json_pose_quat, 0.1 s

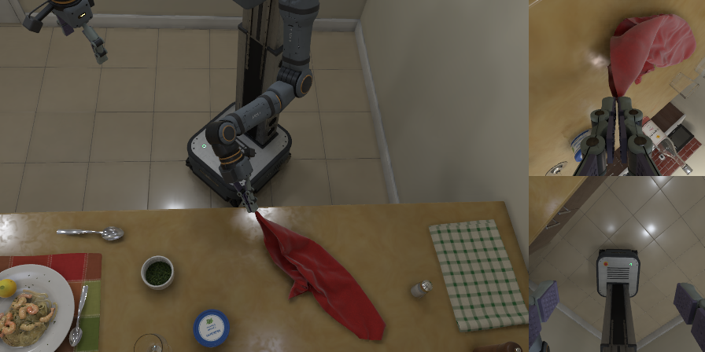R 607 27 502, 0 0 -100, 0 -100 0, 106. L 508 476 137, 19 70 -68, -40 69 60, 2. Camera 918 759 1295, -39 -24 -89, -66 75 8
{"right": {"position": [0.607, 0.027, 0.502], "rotation": [0.001, 1.000, 0.000, -0.001], "gripper": 0.106}, "left": {"position": [0.508, 0.476, 0.137], "rotation": [0.167, -0.157, 0.904, 0.360], "gripper": 0.002}}

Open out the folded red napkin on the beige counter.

{"left": {"position": [0.509, 0.445, 0.101], "rotation": [0.163, -0.160, 0.910, 0.346]}}
